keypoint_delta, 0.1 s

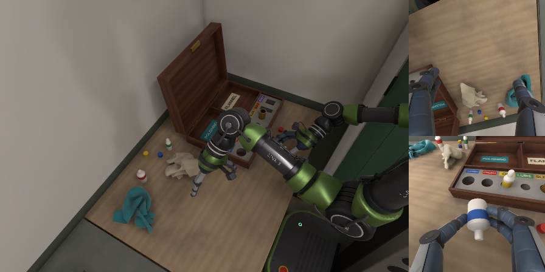R 257 915 644, -74 65 14, 20 2 98, 30, tips 0 -23 145, 12 24 146, -12 24 146. L 1 784 435, 0 100 0, -81 0 -59, 126, tips 0 75 145, 12 -74 147, -12 -74 147. Base. Camera 983, -3 79 61, 100 3 0

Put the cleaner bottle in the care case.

R478477497526523519524523488t500516494i500487496m500486496 L500500500500500500500500500 B500500500
